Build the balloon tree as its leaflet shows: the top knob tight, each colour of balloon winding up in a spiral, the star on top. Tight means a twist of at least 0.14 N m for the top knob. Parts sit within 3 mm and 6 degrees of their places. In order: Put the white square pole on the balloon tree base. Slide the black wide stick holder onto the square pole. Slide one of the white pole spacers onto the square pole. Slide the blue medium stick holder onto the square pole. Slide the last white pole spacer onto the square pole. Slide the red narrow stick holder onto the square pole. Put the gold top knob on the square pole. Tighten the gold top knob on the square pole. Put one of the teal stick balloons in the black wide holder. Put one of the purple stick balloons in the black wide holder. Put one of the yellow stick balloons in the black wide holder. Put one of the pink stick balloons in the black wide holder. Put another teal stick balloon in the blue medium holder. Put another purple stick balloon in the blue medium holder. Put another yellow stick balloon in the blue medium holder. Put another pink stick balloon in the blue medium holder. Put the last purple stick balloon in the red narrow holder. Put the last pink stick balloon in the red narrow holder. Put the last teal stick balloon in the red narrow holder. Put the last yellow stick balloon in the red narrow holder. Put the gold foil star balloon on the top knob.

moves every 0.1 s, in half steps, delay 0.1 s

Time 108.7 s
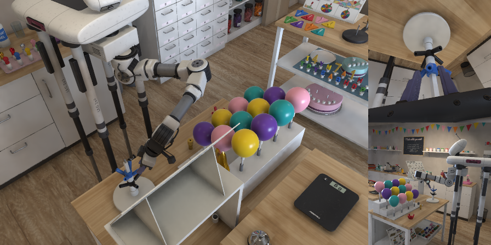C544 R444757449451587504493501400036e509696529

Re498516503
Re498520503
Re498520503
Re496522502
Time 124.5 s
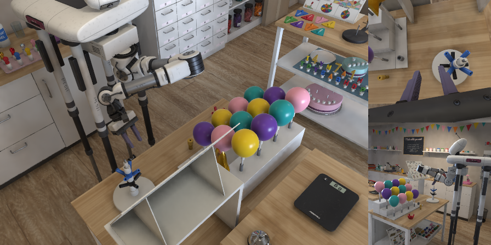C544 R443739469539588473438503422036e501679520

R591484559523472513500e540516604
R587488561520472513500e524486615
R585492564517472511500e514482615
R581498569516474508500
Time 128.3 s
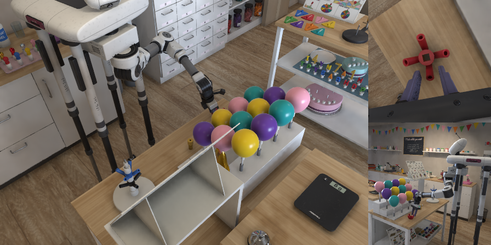C544 R528804577524597511544500410036e463722639

Re501502498
hold
R500500500500500500464
hold
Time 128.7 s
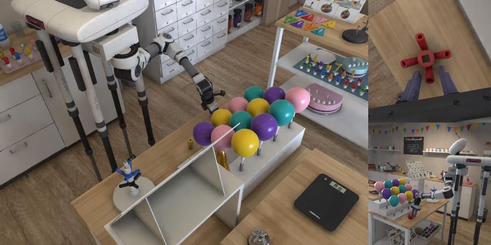C544 R529806577524596511543500410036e463723639

hold
hold
hold
hold
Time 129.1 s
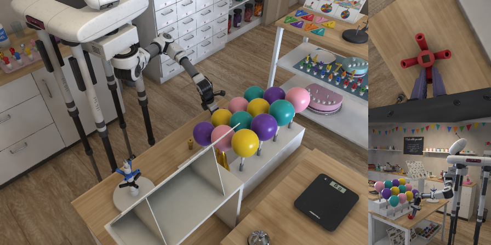C544 R529806577524596511543500410011e463723639

R500496500
R500474500
R500452500
R500442500e497470505
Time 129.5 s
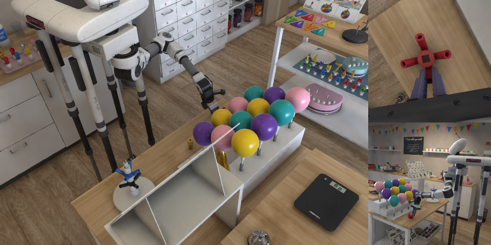C544 R529802577524596511543500410011e463722639

R500444500e494474506
R500466500
R500488500
hold
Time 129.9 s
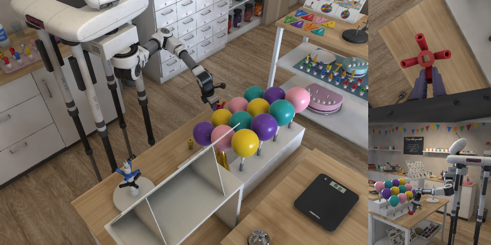C544 R529793577524597511543500410011e462716640

hold
R495466487502498501500
R489432471
R475420447502496501500
R465426430502496504500
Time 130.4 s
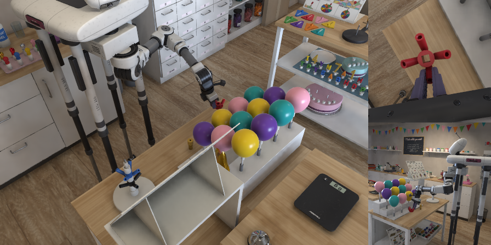C544 R527784573523596512545501410011e464712640

R460428423502496504500e556474468
R459428424503494502500
R459428424503494502500
R459428424504494505500
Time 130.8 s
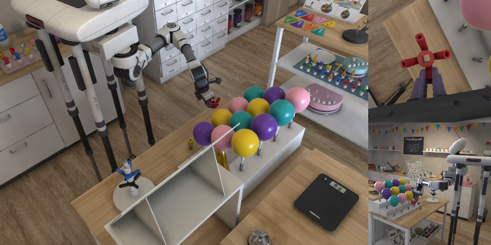C544 R519769557521597515548503412011e474706634

R459430424502494504500
R458434423502496504500e558440435
R454438421503496502500e555424426
R451444419503494502500e553432418
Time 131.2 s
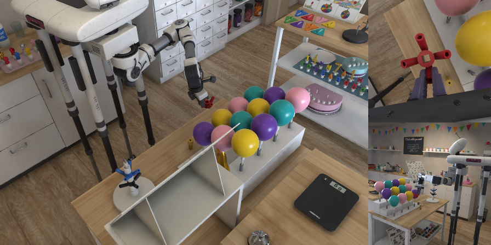C544 R510754541518597518551507414011e487696622

R447454418501494503500
R443462420501494503500
R438470420
R434478419500496500500
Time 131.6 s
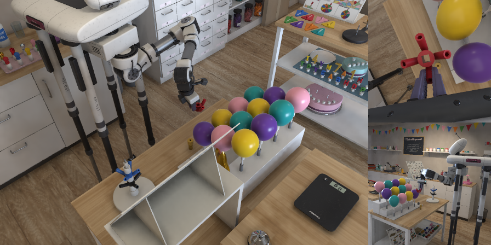C544 R498745524516597520555508417011e498684604

R431486417500496500500
R427490415500496500500e536486382
R426494414500496500500e532496377
R426498416499496502500
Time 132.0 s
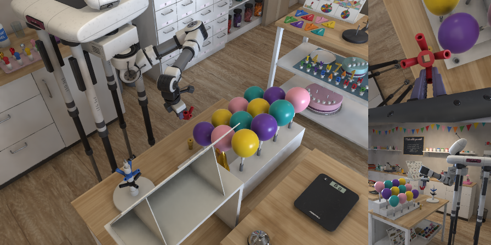C544 R483742506516596521557508418011e506678581

R426496416499496502500
R426492416500496500500
R428490418498496499500
R427490419497496498500
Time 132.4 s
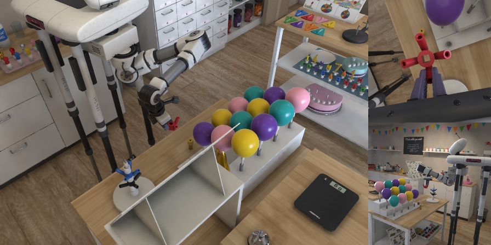C544 R468741488515596522559509420011e508676554

R423488421497496498500
R421486420497496498500
R421484420497496498500
R420484422497496498500e453508394
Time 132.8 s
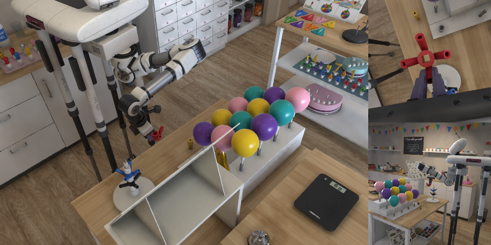C544 R452738472516596521562506422011e502672530

R420484422495496497500
R418484421495498497500
R420482422495498497500
R424486427495496497500
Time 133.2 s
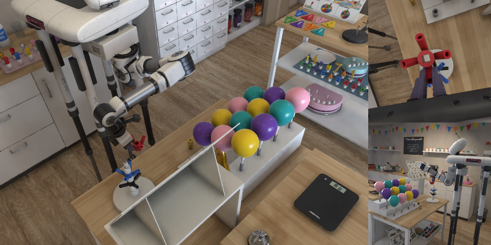C544 R435734455518596519564503423011e491672509

R445504446
R469522467
R488520485
hold
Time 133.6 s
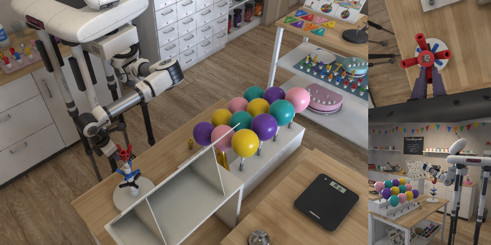C544 R425736445519596518565501424011e480673496

hold
hold
hold
R502508501499500497500
R501518503
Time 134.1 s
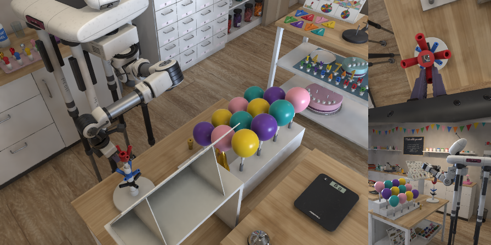C544 R425736445519597517565501424011e479674496

R501526503
R502530501
R501530498
R498530499
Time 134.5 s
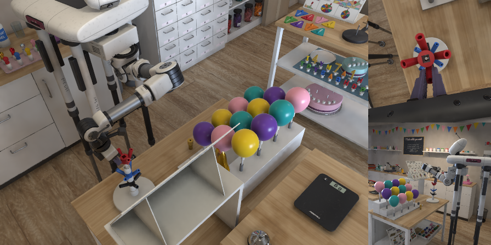C544 R425742445520596517565500424011e480676495

R498530499500502500500
R501530498
R501530498
R501526498
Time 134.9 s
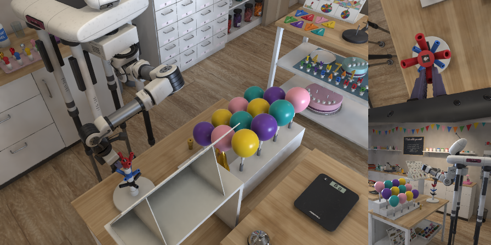C544 R425748445520596518565500424011e480679494

R502516497
hold
hold
R502504497500500500525
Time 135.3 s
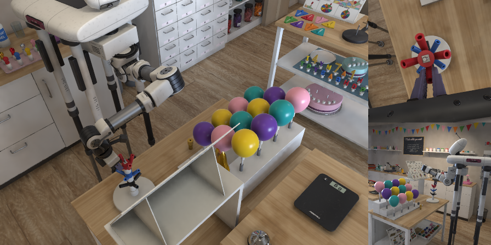C544 R425750445520596518565500424011e480680493

hold
hold
R501504498497502501500
R501504498
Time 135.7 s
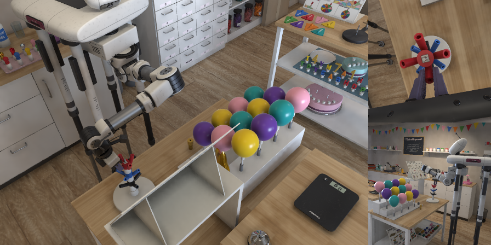C544 R425751445520596518565500424022e480680493

hold
hold
hold
R497484498
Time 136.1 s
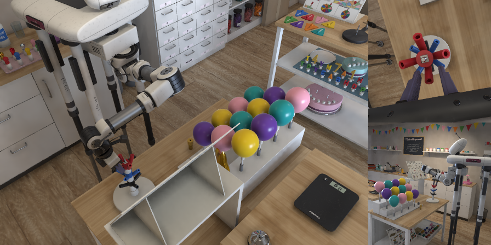C544 R425751445520596517565500424036e480680493

R490454493
R490430493500500500514
R498420499502500501500
R519432525506498506500
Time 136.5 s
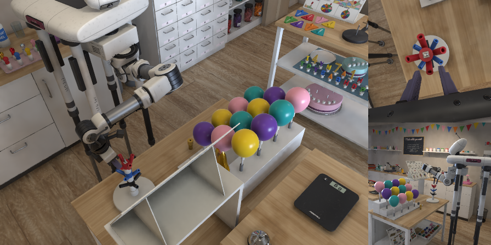C544 R423741444520596517565500424036e479677494

R541458561510496514500
R557482587514494519500
R563492596516494523500
R562494597518492524500
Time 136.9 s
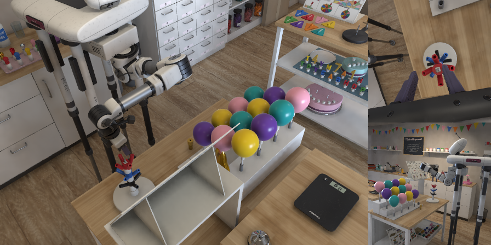C544 R432732457509597524566512426050e488674504

R562494597518492524500
R561494599517492521500
R561494599514492519500
R562500597508490517500
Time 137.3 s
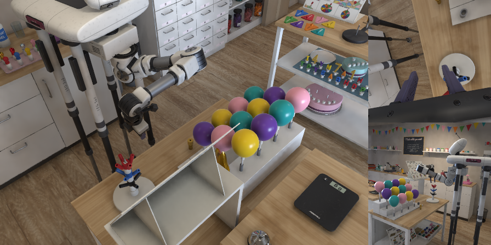C544 R445731477492593535567531432050e503679526

R562510595501486513500
R562524587493482507500
R561542577483478503500
R560558565478478500500
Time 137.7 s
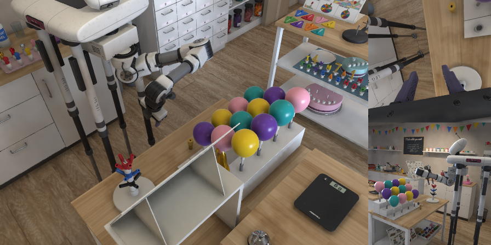C544 R458734496481593530571534439050e511685553

R561574556475478498500
R561582549472478498500
R560584547471478497500
R559582549471478497500
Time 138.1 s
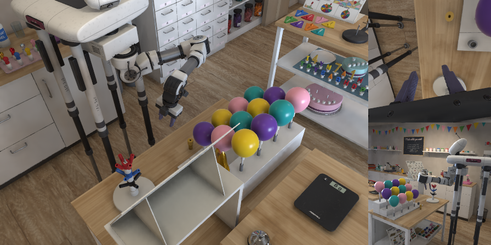C544 R470750508478597509581523446050e510699585

R560582547471478497500
R561582546471478497500
R562582547471478497500
R562580547471476497500
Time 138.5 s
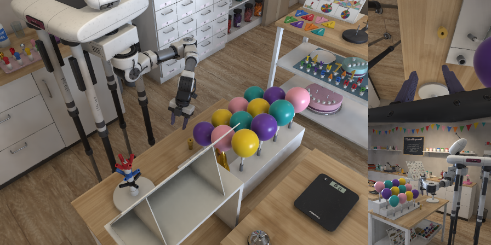C544 R483767518481597484589511456050e496717614

R564578545471476497500
R553576533473480497500
R537574510481486497500
R518556495489492498500
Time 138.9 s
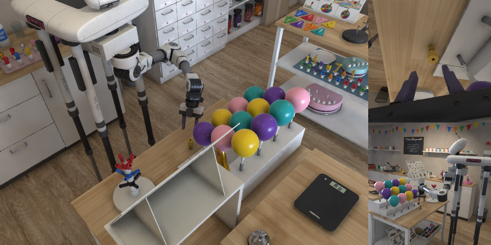C544 R495784526486592462595501469050e472733631

R506526494
hold
hold
hold
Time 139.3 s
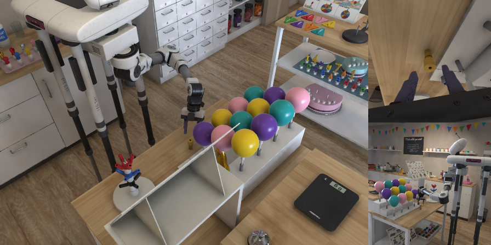C544 R496789525488591459596500471050e468738632

R498522489
R496542481
R494548477
R495542479e507528483
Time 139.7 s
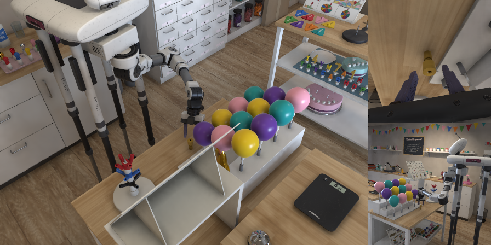C544 R496795522488591460596500471050e470740630

R496534485
R497524491
R498512496
hold
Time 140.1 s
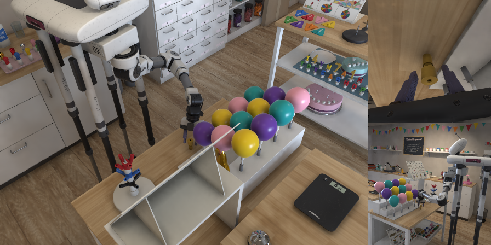C544 R495801519488591459596500471050e471744628

R500500500
R500500500502500501460
R500500500502500501460
R500500500500500500460
hold
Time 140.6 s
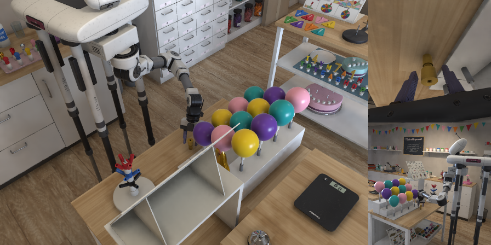C544 R495801519488591460596500471050e471745627

R500500500500500500460
R500500500500500500468
hold
hold
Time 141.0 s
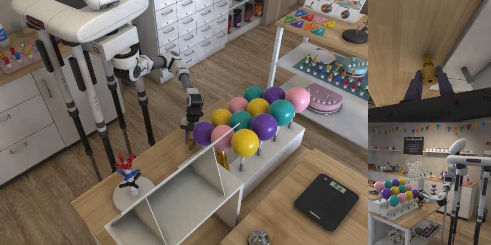C544 R495801519488591460596500471027e471745627

R500496500
R500478500
R500458500
R500446500
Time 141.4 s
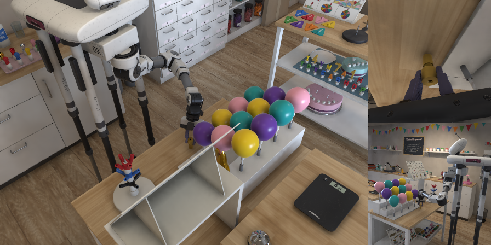C544 R495798519488591460596500471027e471744627

R500450500e506486502
R500468500e504494498
Re502498497
hold
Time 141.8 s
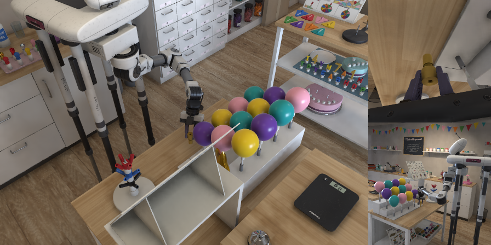C544 R495790519488591460596500471027e473740628

hold
hold
R492464494503494502500
R482428483508488503500
R472412467515480503500
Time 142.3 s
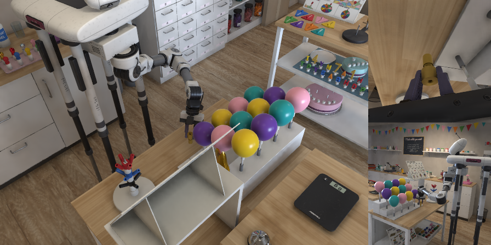C544 R494787519488591460596501473027e474739628

R466412450520474506500
R463412444520472509500
R461412440519472508500
R455416441518470505500
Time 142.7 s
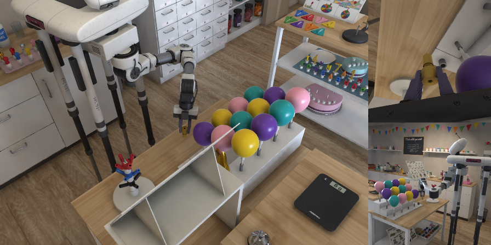C544 R488769510490595471599507490027e492727616

R448422441517470504500
R441430441512472503500
R437436440509472501500
R427444441507472500500
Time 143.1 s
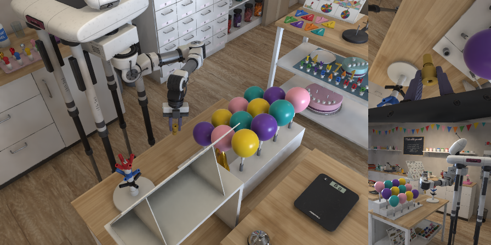C544 R477752497493598480599510512027e508711594

R419450441504472498500e523428376
R414456442503472495500e514428372
R414458442502472494500
R414462437497474493500
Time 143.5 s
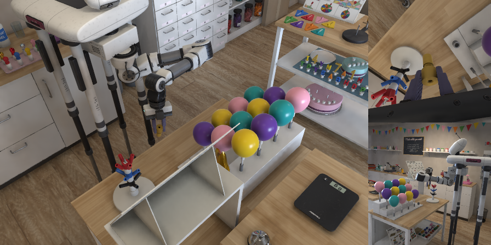C544 R461741485498599483595507532027e513695568

R417466430492474490500
R424472422487474487500e462446366
R434474415483474486500e455470366
R442476408480474484500e449484369
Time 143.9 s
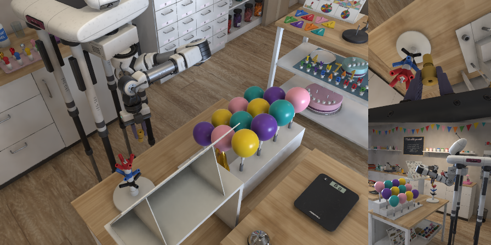C544 R444734470510598480587501549027e508679540

R447478407478474483500e440484378
R458496423481480485500e447488407
R475514444488488489500
R490516472
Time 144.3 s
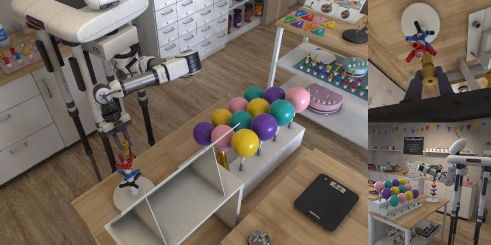C544 R432730452525592470577500564027e496676515

hold
hold
hold
hold
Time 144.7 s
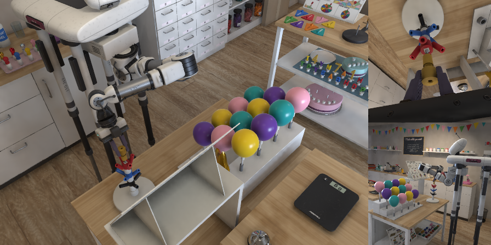C544 R431732448527591468576500565027e494675511

hold
R500504500
R499510502
R501512503
R502512501
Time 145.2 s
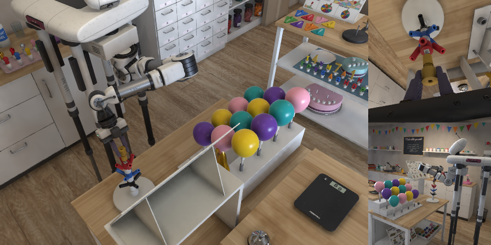C544 R431734448527591469576500565027e494676511

R500510500
R500510500
R500506500
hold
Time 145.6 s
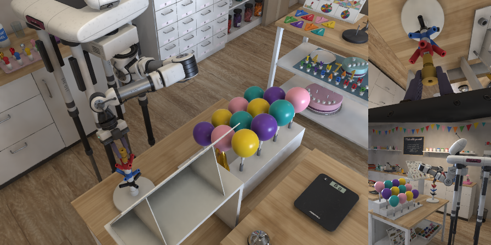C544 R431736448527591469576500565027e494677511

hold
R500504500
R500510500
R500512500
R500512500
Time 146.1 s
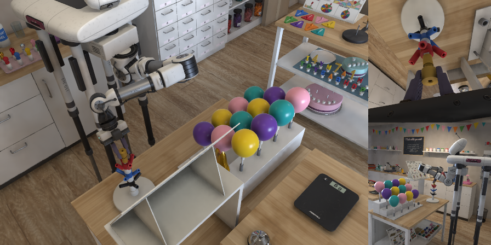C544 R431737448527591469576500565027e494677511

hold
R501510498500500500517
hold
hold
hold
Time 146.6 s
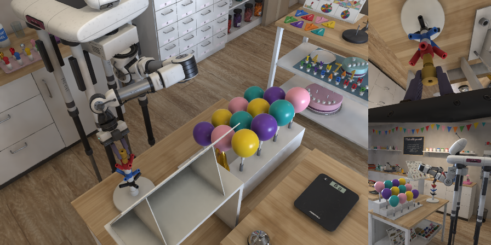C544 R431737448528591468576500565027e494677510

hold
hold
R499498502501500503500
R499500502512500511500
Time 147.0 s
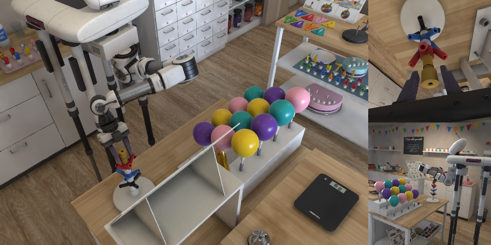C544 R431739448528591468576500565044e494678510

R499502502523500520500
R498502503529500525500
R497502505528500526500
R498500503528500526500
